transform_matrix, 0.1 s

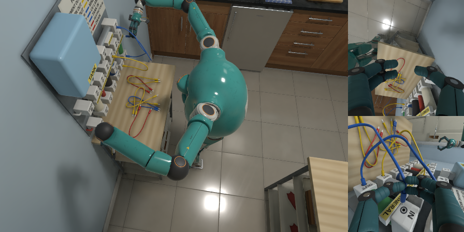R 514 -288 1146, 9 86 -50, -12 51 85, 0, tips 0 -10 130, 12 6 131, -12 5 131. L 414 408 1132, 5 -17 -98, 97 25 0, 30, tips 0 25 129, 12 -23 130, -12 -23 131. Base. Camera 94 749 2109, 7 -48 -88, -99 -15 0
right matrix: -0.989 -0.121 0.088 0.514 0.015 0.505 0.863 -0.288 -0.149 0.854 -0.498 1.146; gripper: 0.000; thumb: 0.000 -0.010 0.130; index: 0.012 0.006 0.131; middle: -0.012 0.005 0.131
left matrix: -0.249 0.967 0.047 0.414 0.953 0.254 -0.167 0.408 -0.173 0.003 -0.985 1.132; gripper: 0.030; thumb: 0.000 0.025 0.129; index: 0.012 -0.023 0.130; middle: -0.012 -0.023 0.131
base: 0.000 0.000 0.000

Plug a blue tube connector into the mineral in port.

right matrix: -0.989 -0.121 0.088 0.516 0.015 0.506 0.862 -0.287 -0.149 0.854 -0.498 1.146; thumb: 0.000 -0.004 0.126; index: 0.012 0.002 0.128; middle: -0.012 0.001 0.129
left gripper: 0.031; thumb: 0.000 0.025 0.130; middle: -0.012 -0.024 0.131
